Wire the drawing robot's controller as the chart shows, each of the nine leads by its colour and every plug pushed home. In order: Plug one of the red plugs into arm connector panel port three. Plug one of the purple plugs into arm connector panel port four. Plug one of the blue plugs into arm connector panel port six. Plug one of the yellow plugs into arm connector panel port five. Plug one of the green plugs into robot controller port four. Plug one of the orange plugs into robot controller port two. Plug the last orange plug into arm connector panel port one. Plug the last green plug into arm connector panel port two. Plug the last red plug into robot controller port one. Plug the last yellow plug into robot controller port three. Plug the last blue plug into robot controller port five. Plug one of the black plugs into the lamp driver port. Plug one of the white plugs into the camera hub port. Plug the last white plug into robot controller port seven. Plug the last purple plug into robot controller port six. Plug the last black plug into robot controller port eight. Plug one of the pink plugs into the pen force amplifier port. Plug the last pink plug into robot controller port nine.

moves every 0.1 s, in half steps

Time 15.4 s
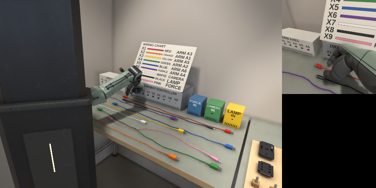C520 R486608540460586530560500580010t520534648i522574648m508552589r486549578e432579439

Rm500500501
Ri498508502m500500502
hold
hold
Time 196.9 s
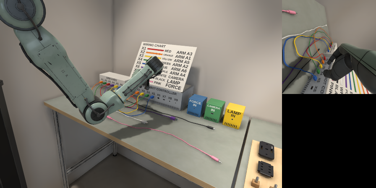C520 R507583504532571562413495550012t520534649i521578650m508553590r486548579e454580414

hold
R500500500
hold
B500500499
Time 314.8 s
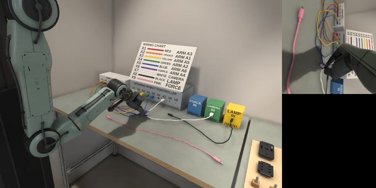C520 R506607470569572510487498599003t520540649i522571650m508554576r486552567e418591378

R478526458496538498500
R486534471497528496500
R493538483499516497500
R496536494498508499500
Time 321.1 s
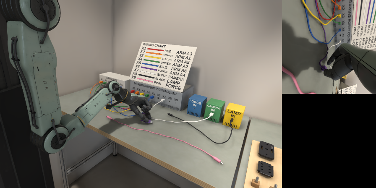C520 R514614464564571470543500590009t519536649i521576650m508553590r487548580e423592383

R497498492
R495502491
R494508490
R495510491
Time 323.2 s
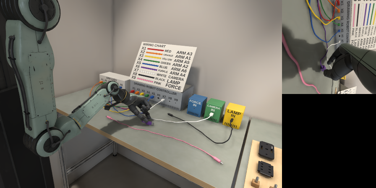C520 R512612460566571475535500594011t519535649i521578651m508553590r487548580e419591377

R496500467500474500500
R496506476501478498500
R499510488500488500500
R502510496
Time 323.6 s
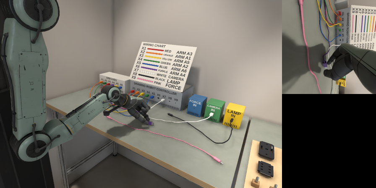C520 R512613455569571486520500598011t519535649i521578651m508553590r487548580e413590372

R502508501
R501504503i500499499
R502502505
R502502510
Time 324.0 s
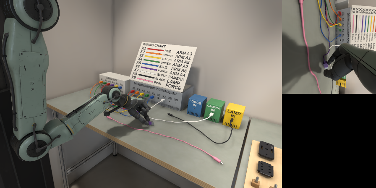C520 R512613456569571486520500598011t519535649i520578650m508553590r487548580e413590372

R502500514
R503498517
R504500520
R505504518
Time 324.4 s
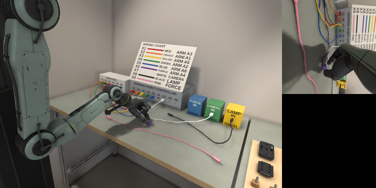C520 R513613459569571485521500598011t519535649i521577650m508553590r487548580e416591375

R504506515
R503508513
R502508510
R502506510
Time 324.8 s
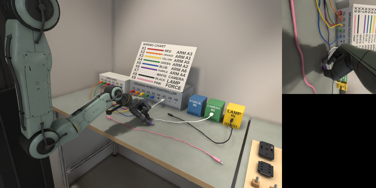C520 R513615462569571485521501598011t519535649i521577650m508553590r487548580e418591376

R500506509
R498508508t501500500
R498510504
R499512502
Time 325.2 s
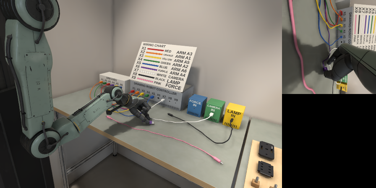C520 R513616464569571485521500598013t516532649i521577650m508553590r487548580e418591377

Rt505503500
hold
Rt507505499
Rt502502500
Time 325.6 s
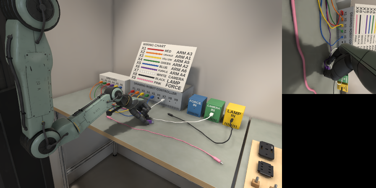C520 R513617464569571485521501598012t520534649i521577650m508553590r487548580e418591377

hold
Rt500503500i500499500m500500499
Rt499499500i500500501m499500500
hold
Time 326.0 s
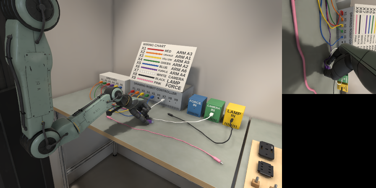C520 R513617464569571485520501598010t520536649i521577650m508553589r487548580e418591377

Ri500501500
hold
hold
hold
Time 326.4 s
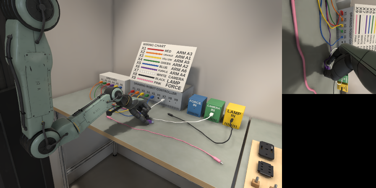C520 R513617464569571485520500598012t520534649i521577650m507553590r487548580e418591377

hold
R500494500i499501500
R501486498
R503478495500498504500
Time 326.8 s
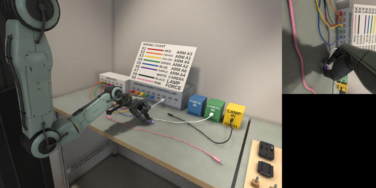C520 R513615463569571486520501598012t520534649i521578650m507553590r487548580e418591377

R506476492502494510500
R514478489504488520500
R520484487502484528500
R520486487502484528500
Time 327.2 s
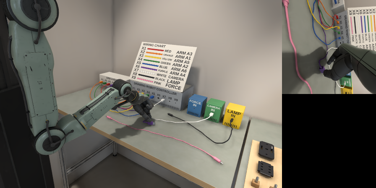C520 R516611461558581493510501599012t520534649i520578650m507553590r487548580e421592382

R517488488504486524500
R511494492503492517500
R504498496
hold
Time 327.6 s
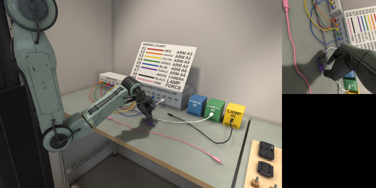C520 R517610460549587498505500600012t520534649i520578650m507553590r487548580e427592386

hold
hold
hold
hold
R496502496500502491500t500503500i500499500
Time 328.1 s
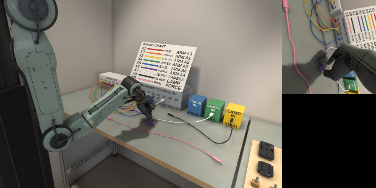C520 R517610460550586497505500600012t520534649i521578650m507553590r487548580e427592386

R491504491498506481500t500505500i501496500
R487506485498510472500
R486508482498512468500t500501500i500499500
R489510486497510474500t500506499i500495499m501500498r500500498
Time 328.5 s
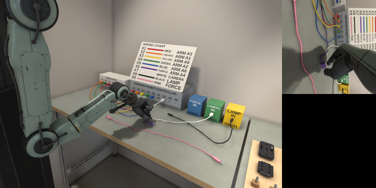C520 R515611456566575491513500599006t520539649i521574650m507553590r487548580e417591378

R493512492497506483500t500501500i500499500m501500500r501500500
R497512496500502491500t500504499i500497499m500500499r500500499
R500510500t500498501i500501501m500500501r500500501
Rt500498500
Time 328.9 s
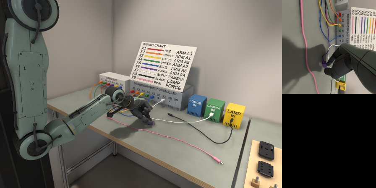C520 R515613456570570490515499599002t520541649i521571650m508553589r487548579e413591374

R499504502
R502504505i500501501
R504502511i500501500
R504502515
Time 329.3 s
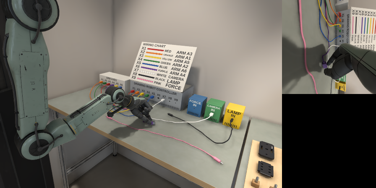C520 R515613458570571490515500599004t520540648i521573651m508553590r487548580e414591375

R503502517
R501504516i500499500
R502504514i500499500
R503506513
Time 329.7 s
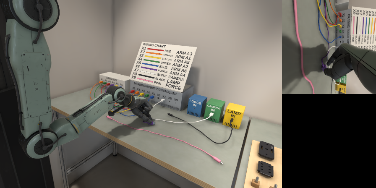C520 R516614461570571490515500599004t520540648i521573650m508553590r487548580e417591376

R502508510
hold
hold
hold
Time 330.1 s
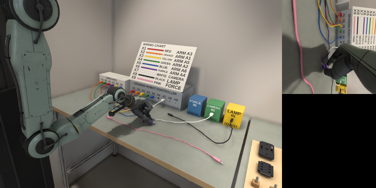C520 R516615462570571490515500599004t520539648i521573650m508553590r487548580e417591377

hold
hold
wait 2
R499502502
R501504503
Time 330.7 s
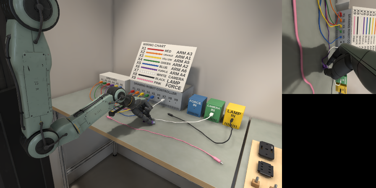C520 R516615462570571490515500599004t519539648i521573650m508553590r487548580e417591377

R500502504498500499500
R501500507496500500500
R502500510490500502500
R502500510487500503500
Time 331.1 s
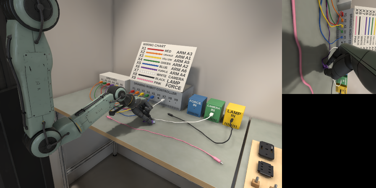C520 R516615463570570487515504599004t519539648i521573650m508553590r487548580e419591379

R502502510481500502500
R501504512476500504500t500501501
R501504512471502504500
R502504510471502506500
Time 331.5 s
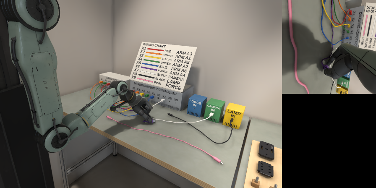C520 R516616465568568474515521597005t519539649i521573650m508553590r487548580e426592386

R501502507482500505500
Rt501502499
hold
hold
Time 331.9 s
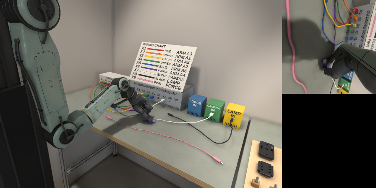C520 R517616465567567469515529595004t519539649i521573650m508553590r487548580e428591390

hold
hold
hold
R500500496504500500500t501500499i500502499
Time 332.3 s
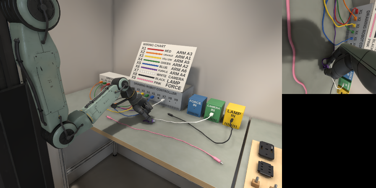C520 R517616465567567469515529595004t519539649i521573650m508553590r487548580e428591390

R501500494510500498500t501499499i500503499
R501504494517500497500t501498500i500503500
R501504494524500496500t500498500
R501504494517500497500
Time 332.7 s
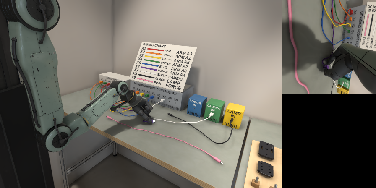C520 R517616464568570477515517597007t520538648i521574650m508553590r487548580e424592384

hold
hold
R500502500500500500500i499501501
R500502500t500502501i500499501
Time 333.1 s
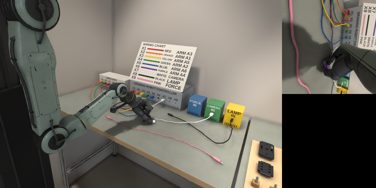C520 R517617464569570479515514598007t520537648i521574650m508553590r487548580e423592383

Rt500504500i501496500
Rt500504500i501494500
Rt499500500i501494500
Rt500501500i500498500
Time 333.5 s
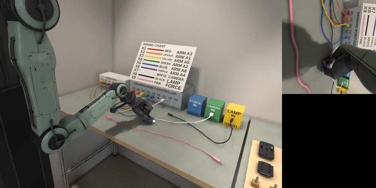C520 R517616464569570480515514598004t519539649i521571651m508553590r487548580e423592383

Rt501508498i501494498m500500498r500500499
Rt502515496i502488495m500499496r500500496
Rt502518495i503485494
Rm500500496r500500496
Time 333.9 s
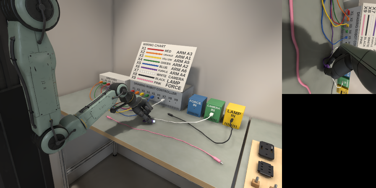C520 R517617464569570480515514598001t520541648i522570650m508552586r487548576e423592383

Rt501516495i502484495m500500496r500500497
Rm500500496r500500497
Rm500500496r500500497
Ri503484494m500500496r500501497
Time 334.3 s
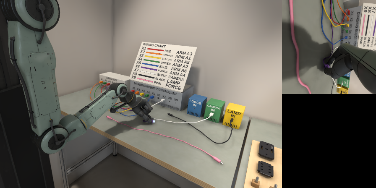C520 R517617464569570479515514598000t520541649i521570650m508552581r487549572e423592383

R502498501500502500500
R503494499497504501500m500500497r500501497
R507488499497510501500t501514495i502487495m500501497
R514484498495518502500t501508497i501492497r500501498
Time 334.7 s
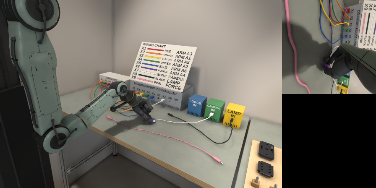C520 R517615464568570476519515597001t520542648i522570650m508553577r487550569e424592384

R521484497488526505500t501506498i501493498m500501498r500502499
R529484496488534507500t500507498i501492497m500501499
R536488495485540508500t500510498i501490497
R541492493484544510500t501511497i502488496
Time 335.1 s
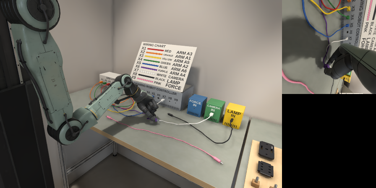C520 R523612462555570454541525588002t520541648i521570650m508554575r487552568e433590396

R546494492484546510500t501513496i502487496
R547496490481544511500t501514496i503485495
R543498490484536510500t501515495i503483494
R541500489487528509500
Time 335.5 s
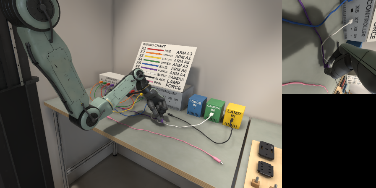C520 R532612459531566431563539567001t520542648i522570650m508554575r487552568e447585413

R540502486488518510500
R536504486491510509500t501515495
R533508487491504509500
R530508488491498509500
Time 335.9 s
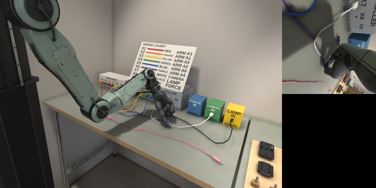C520 R540613455519561423566550556001t520542648i522570650m508554575r487552568e456580419

R526508488494496508500t501513496i502485495r499500499
R520510492495496506500t501515495i503484494
R512510495496496504500
R508508497496496504500t501513496i502486495
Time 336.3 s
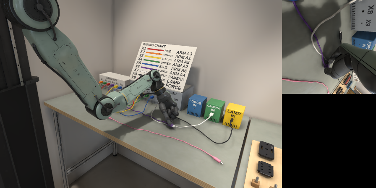C520 R544615453518558421562556555001t520542648i523570650m508554575r486552567e460578420

Rt500508498i500491497
Rt500506499i500493498
Rt500507498
Ri501492498
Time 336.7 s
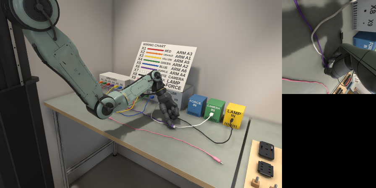C520 R545615453518558420561557555002t520541649i521570650m508554575r486552567e460577421

hold
hold
R501498503504500497500t500506498i501493498m500499502r501500501
R504496504505500494500t500504499i501496499m500499506r501498506
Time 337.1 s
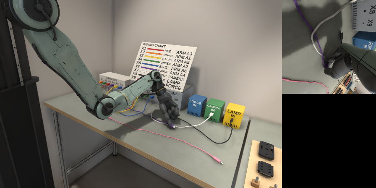C520 R545615453519558421561556556002t520541649i521570650m508554576r486552567e460578420

R506496505506500492500t500497500i500503500m500499510
R508494506509500491500t500492500i499509499m499499510r500497509
Rt500490500i498511499r500498508
R502498501i498510500m500500504r500499506
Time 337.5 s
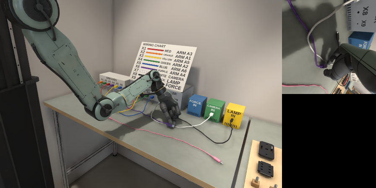C520 R546614455522561424564550559012t519534649i521578650m508552587r487548577e459579419

R500492500504500496500t500497500i499504500
R498484499509500491500
R498478495515500487500t500501500
R501474494523502485500i500499500
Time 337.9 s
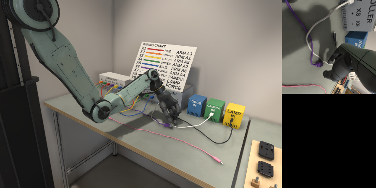C520 R546611455526565429567541562017t519531649i520582650m508552589r487548580e456581416

R502476487532504485500
R502482483540504486500
R503488481541504489500
R504492482540504491500
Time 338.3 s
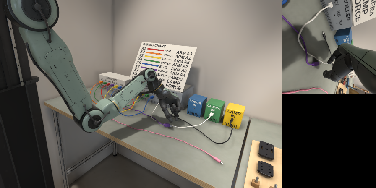C520 R547608452531580448572516568016t519532649i520581650m508552589r487548580e450586406

R503494486533504492500
R501496489523502494500
R501500494511502496500
R501502498
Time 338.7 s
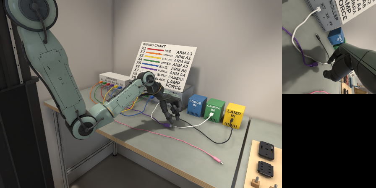C520 R547607451534586463574500568016t519532649i520581650m508552589r487548580e445588400

R502500501500500500500
hold
hold
hold
hold
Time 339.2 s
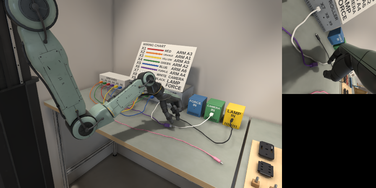C520 R548607451534586463574499568016t519532649i520581650m508552589r487548580e445588400

R492504503497488496500t500503500i500498500
R485508504493472492500t500501500i500499500
R476510504490460488500t501507499i501493499m500500498r500501498
R473512505491454487500t500502500i500499500m500500501r500501500
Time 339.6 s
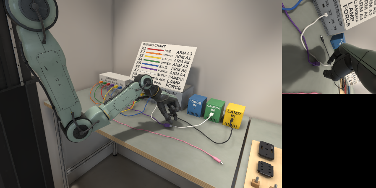C520 R545608452545583467559500580012t520534648i520579650m508552589r487548579e440590396

R473514505489450486500t500502500i500499500m500500501
R473516505489448486500t500508498i501493498m500500498r500500498
R473516505489450486500t500499500i500501500m499500500r500499500
R476516504490454488500t500503499i500497499m500500499r500500499
